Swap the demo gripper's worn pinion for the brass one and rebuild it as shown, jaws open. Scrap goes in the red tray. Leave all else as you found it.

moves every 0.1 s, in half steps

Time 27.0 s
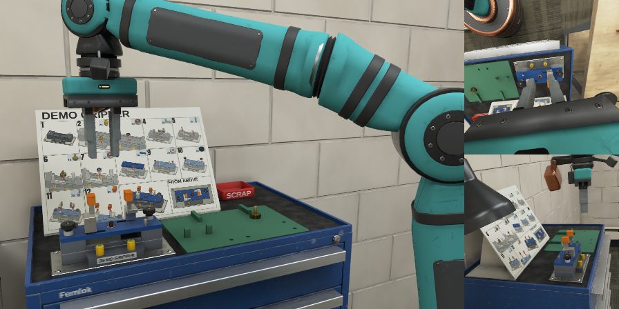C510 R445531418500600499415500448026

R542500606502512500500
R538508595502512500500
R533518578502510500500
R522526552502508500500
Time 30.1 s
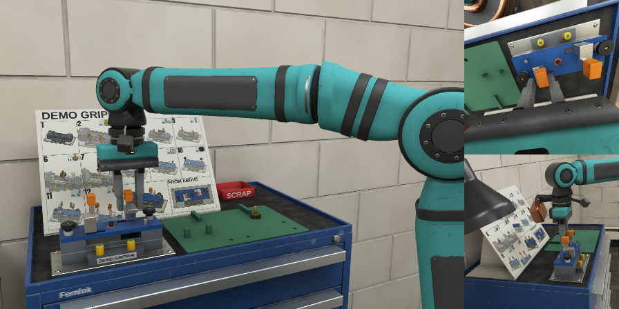C510 R448563440500600500410500456026

hold
hold
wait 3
R502498500500502500474
hold
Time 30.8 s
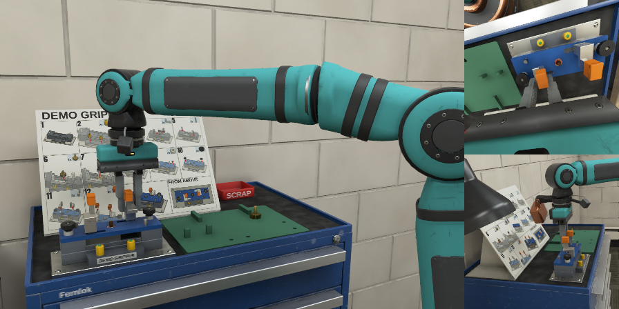C510 R448563440500600500410500456019

hold
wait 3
R502482500
R502470500
R504460499
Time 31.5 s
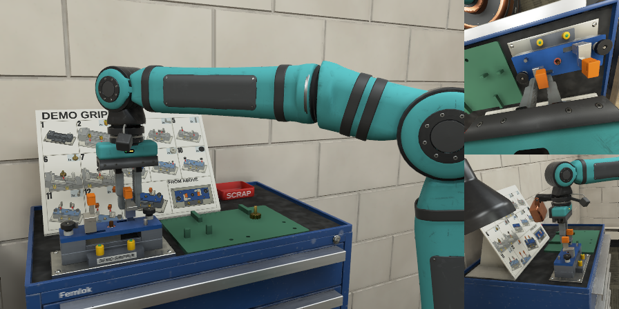C510 R448561440500600500410500457019

R508462501
R531460509
R559460521
R590468532
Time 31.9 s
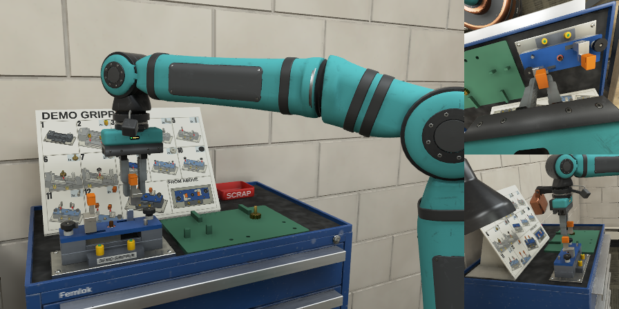C510 R452555442500600500410500457019

R609482539
R617496542
R617506542
R609524541
